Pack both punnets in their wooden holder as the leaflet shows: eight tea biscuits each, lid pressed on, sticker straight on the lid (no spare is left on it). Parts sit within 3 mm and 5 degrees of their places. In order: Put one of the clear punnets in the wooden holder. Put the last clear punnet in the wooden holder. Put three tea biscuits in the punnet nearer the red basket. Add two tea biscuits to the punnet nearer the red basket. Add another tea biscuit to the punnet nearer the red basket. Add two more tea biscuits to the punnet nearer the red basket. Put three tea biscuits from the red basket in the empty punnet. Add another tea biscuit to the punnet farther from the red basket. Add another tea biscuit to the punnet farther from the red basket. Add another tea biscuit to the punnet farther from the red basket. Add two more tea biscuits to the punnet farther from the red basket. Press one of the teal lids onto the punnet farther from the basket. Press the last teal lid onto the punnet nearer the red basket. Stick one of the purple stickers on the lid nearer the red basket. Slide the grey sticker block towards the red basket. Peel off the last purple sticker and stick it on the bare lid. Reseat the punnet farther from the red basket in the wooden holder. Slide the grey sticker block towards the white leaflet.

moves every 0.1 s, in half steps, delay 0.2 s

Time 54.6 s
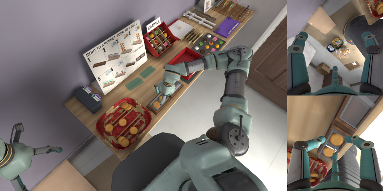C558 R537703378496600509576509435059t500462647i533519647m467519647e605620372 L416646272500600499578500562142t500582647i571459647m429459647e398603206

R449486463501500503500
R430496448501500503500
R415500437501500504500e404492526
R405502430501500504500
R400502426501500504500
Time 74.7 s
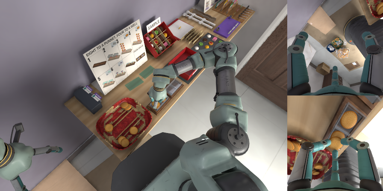C558 R526703366500600501576500435031t500479645i522512645m479512645e591620376 L416646272500600499578500562142t500582647i571459647m429459647e398603206

hold
hold
hold
hold
R503504499
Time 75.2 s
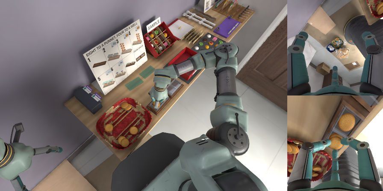C558 R528704367501600501576500435031t500479645i522512645m479512645e592621376 L416646272500600499578500562142t500582647i571459647m429459647e398603206

R503506499
hold
R503504499
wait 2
Rt500501499i497499499m503499499
Rt500494500i502502500m497502500
Rt500487501i508505501m491506501
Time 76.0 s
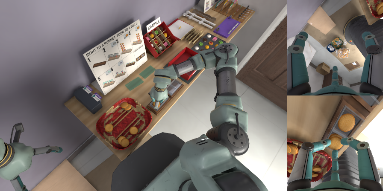C558 R528705367501600501576500435031t500479645i522512645m479512645e592621376 L416646272500600499578500562142t500582647i571459647m429459647e398603206

Rt500485502i510506502m488507502
Rt500490501i508505501
hold
hold
hold
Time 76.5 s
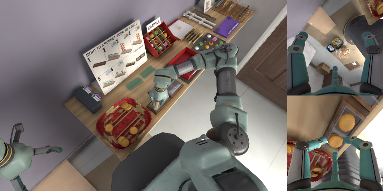C558 R528705367501600501576500435054t500464647i530518647m470517646e592621376 L416646272500600499578500562142t500582647i571459647m429459647e398603206

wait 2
R503494499
R501486496
R497476491499500502500
R489472482
R477478465503500503500
R464486449504500506500e453488508
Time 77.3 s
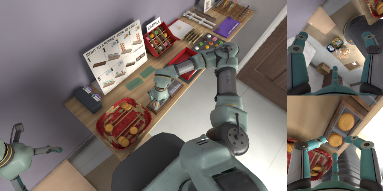C558 R528702367500600501576500435058t500463647i532519647m468519647e593620376 L416646272500600499578500562142t500582647i571459647m429459647e398603206

R451494430506500506500
R441498416508500509500
R434500403508500509500
R432502398509500511500
R430502398509500511500
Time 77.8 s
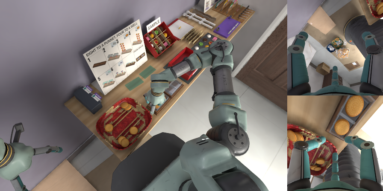C558 R519700355497600505576506435058t500463647i532519647m468519647e580619378 L416646272500600499578500562142t500582647i571459647m429459647e398602206

R430502398509500511500e367508497
R432500403507500511500
R438500411505500510500
R449504425506500508500
R460512441504500506500
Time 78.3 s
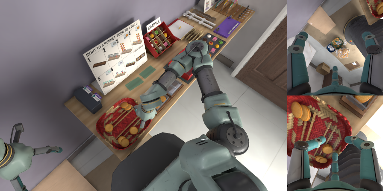C558 R504700336490599511575515436058t500463647i532519647m468519647e554621377 L416646272500600499578500562142t500582647i571459647m429459647e398603206

R470524461
R479532481
R488534492
R494530498
R498520499
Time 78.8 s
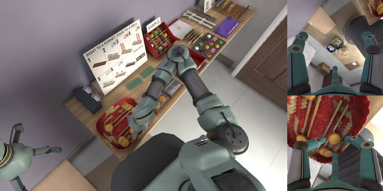C558 R497702327487598513575518436058t500463647i532519647m468519647e542625375 L415646272500600499578500562142t500582647i571459647m429459647e398603206

hold
hold
hold
hold
R502508501
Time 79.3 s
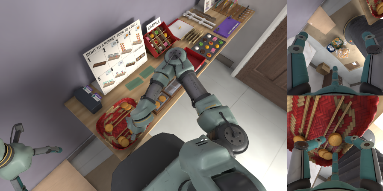C558 R496706327487598513575519436058t500463647i532519647m468519647e541628374 L416646272500600499578500562142t500582647i571459647m429459647e398603206

R502514501
R501522503
R499526502
R499530502
R499530502
R499528502
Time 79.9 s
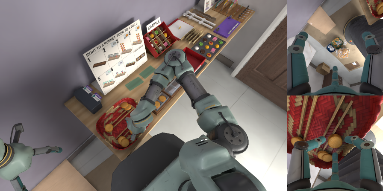C558 R496709327487598513575519436058t500463647i532519647m468519647e541631374 L416646272500600499578500562142t500582647i571459647m429459647e398603206

R499524502
hold
R502510501
hold
hold
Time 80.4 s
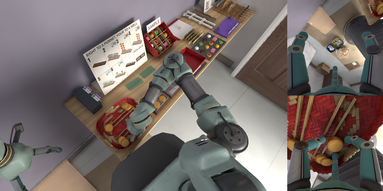C558 R495713327487598513575518436058t500463647i532519647m468519647e541634374 L416646272500600499578500562142t500582647i571459647m429459647e398603206

hold
Rt500505500i496497500m505497500
hold
Rt500505500i496497500
Rt500505500i496498500m505497500
Rt500504500i496498500m504498500
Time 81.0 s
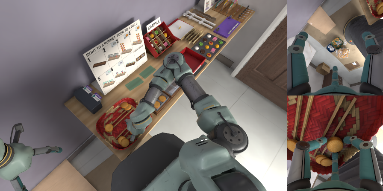C558 R495714327487598513575518436050t500468646i529516647m472516647e541634374 L416646272500600499578500562142t500582647i571459647m429459647e398603206

Rt500502499i496498499m504498499
Rt500505498i493496497m508496497
Rm507496497
Rt500505499i493496498m507496498
Rt500505499
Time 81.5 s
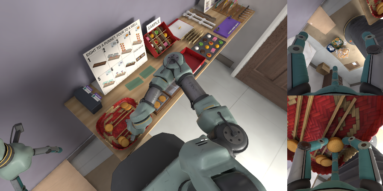C558 R495714327487598513575519436042t500471646i525514646m475514646e541634374 L416646272500600499578500562142t500582647i571459647m429459647e398603206

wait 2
R503496499
R503490497e497482501
R505482497
R505478497
R506476496
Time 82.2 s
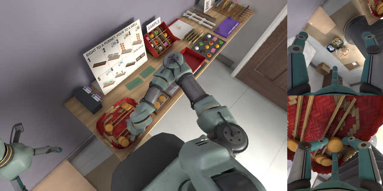C558 R495713327487598513575519436041t500471646i525514646m475514647e541633374 L416646272500600499578500562142t500582647i571459647m429459647e398603206

R508474496
R508476496
R508480496
hold
hold
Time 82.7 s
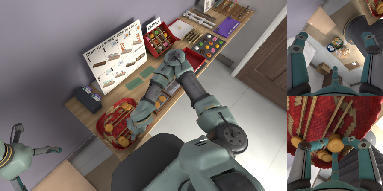C558 R496708327487598513575519436041t500471646i525514646m475514647e541629374 L416646272500600499578500562142t500582647i571459647m429459647e398603206

hold
hold
R502496501
R502488501
R505478504
R508474507
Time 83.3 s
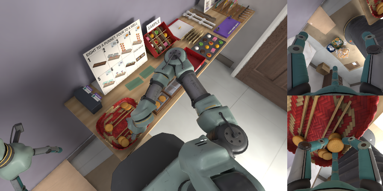C558 R496706326487598513575519436041t500471646i525514646m475514647e541628374 L416646272500600499578500562142t500582647i571459647m429459647e398603206

R517478518498500499500
R524486529
R537494543497500497500
R546498553497500497500
R553500563497500497500
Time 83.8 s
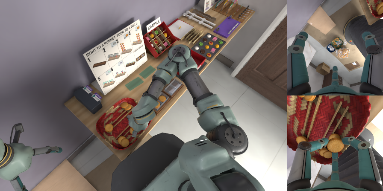C558 R498702329487598513575518436041t500471646i525514646m475514647e545624375 L415646272500600499578500562142t500582647i571459647m429459647e398603206

R556502568497500497500e605482515
R557502571497500497500
R557502571497500497500
R558502569497500495500
R558500569497500495500
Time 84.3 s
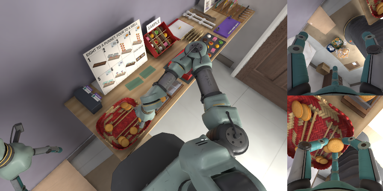C558 R508701342489599510575515436041t500471646i525514646m475514647e568621379 L416646272500600499578500562142t500582647i571459647m429459647e398602206

R558500569497500495500
R560500570497500497500
R560502570497500497500
R560502570497500497500
R560502568497502495500
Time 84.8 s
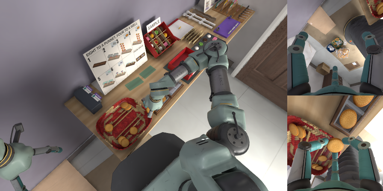C558 R520701356492599508576511435041t500471646i525514646m475514647e587620377 L416646272500600499578500562142t500582647i571459647m429459647e398602206

R558502567497502495500
R555502566497500497500
R553502563497500497500e550492482
R546502554497500497500
R538502544
